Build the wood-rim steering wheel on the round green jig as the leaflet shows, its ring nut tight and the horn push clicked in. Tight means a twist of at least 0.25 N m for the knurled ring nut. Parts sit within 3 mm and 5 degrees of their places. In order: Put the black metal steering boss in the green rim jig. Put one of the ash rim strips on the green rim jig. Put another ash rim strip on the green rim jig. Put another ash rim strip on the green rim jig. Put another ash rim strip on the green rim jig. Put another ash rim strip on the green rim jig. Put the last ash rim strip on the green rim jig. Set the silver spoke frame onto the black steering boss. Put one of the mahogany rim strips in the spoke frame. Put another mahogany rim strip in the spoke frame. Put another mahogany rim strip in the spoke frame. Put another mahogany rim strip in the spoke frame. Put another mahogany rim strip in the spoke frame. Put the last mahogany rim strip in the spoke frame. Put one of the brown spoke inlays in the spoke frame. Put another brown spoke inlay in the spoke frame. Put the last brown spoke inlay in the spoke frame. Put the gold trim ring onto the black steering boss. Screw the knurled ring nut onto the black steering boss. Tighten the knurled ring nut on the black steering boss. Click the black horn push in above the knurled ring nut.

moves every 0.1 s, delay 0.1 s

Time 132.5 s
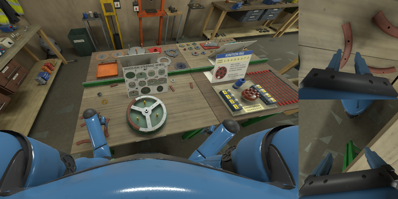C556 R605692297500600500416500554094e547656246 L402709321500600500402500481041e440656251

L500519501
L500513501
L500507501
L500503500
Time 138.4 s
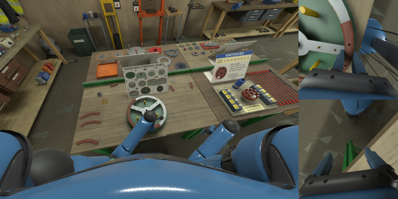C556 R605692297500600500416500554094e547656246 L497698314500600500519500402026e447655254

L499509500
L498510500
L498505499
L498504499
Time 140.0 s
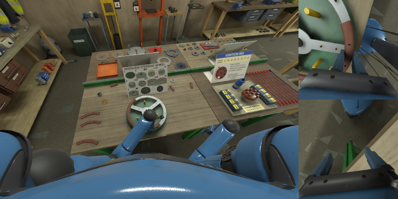C556 R604692297500600500416500554094e547656246 L497695314500600500519500402026e448655254

L501502498499500494500
hold
hold
hold
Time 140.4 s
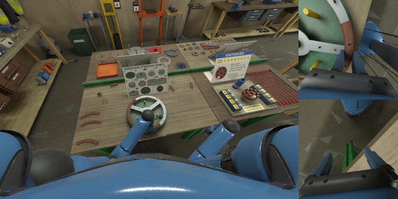C556 R605692297500600500416500554094e547656246 L497695313506600499519498402026e446655253

hold
hold
hold
L499500500
hold
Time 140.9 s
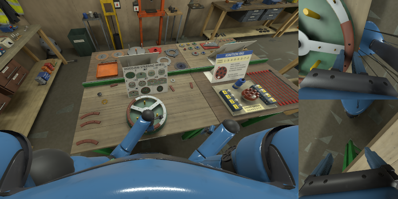C556 R604692297500600500416500554094e547656246 L497695313505600499519498402026e446655253

L500501500499500500500
hold
hold
L500501501
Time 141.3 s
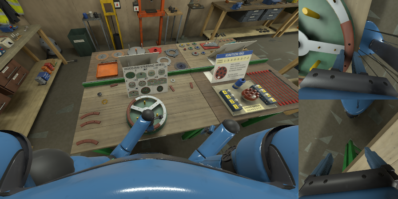C556 R604692297500600500416500554094e547656246 L497696313505600498519497402026e446655253

L500504501500501500500
L500505500
L500505499
L500506499
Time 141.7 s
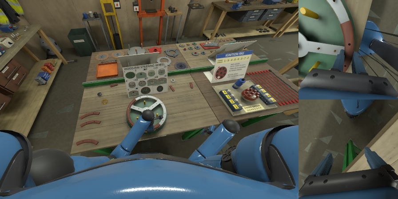C556 R605692297500600500416500554094e547656246 L497698314505600498518497402026e446655253

L500507499
L500507499
L500507499
L499503499
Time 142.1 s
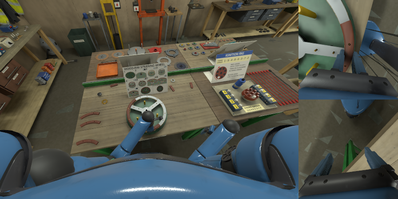C556 R605692297500600500416500554094e547656246 L497701313505600499518498402026e446656252

L499500499500500500500
hold
hold
hold
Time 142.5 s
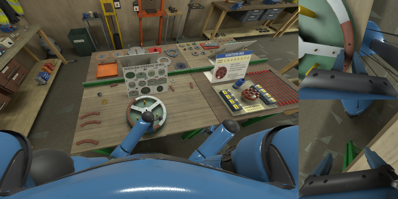C556 R604692297500600500416500554094e547656246 L497701313505600499518498402026e446656252

L500500499500500500515
hold
hold
hold
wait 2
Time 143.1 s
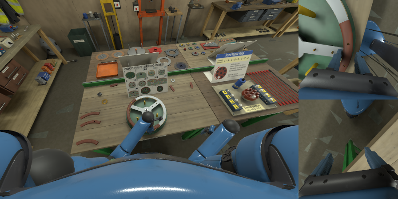C556 R604692297500600500416500554094e547656247 L497701313505600499518498402041e446656252

L500498501
L499488501
L497478503
L485479514
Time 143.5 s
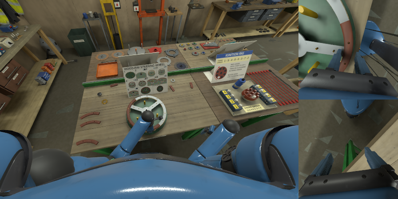C556 R604692297500600500416500554094e547656246 L496694315505600499518498402041e446655253

L472485525
L464491528
L459497527499500501500
L454500525
